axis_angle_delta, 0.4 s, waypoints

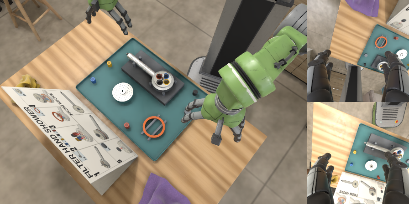R 377 -511 240, 0 0 -100, 0 100 0, 126, tips 18 -74 147, 18 74 147, -18 74 147, -18 -74 147. L 634 -63 293, 0 0 -100, 0 -100 0, 126, tips 18 74 147, 18 -74 147, -18 -74 147, -18 74 147. Base. Camera 860 -141 887, -35 -15 -92, -36 93 -1

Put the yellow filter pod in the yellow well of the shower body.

right position: 0.0 0.0 0.0; rotation: -0.85 -0.53 0.04 0.1
left position: 0.0 0.0 0.0; rotation: -0.81 -0.55 0.19 0.1
base: -0.7 -8.4 0.0
